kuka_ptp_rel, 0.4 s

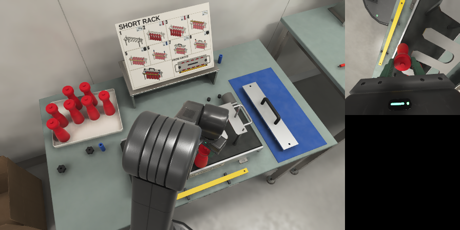R joints 50 29 101 0 49 20, 275 -354 230, 0 0 -100, 94 35 0, 48. Torso joints 467. Base. Camera 40 -63 1082, 42 -26 -87, -51 -86 1

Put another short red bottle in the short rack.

PTP_REL {A1 -3.34, A2 2.85, A3 -4.74, A4 0.00, A5 1.89, A6 3.33}
GRIP(37.8)
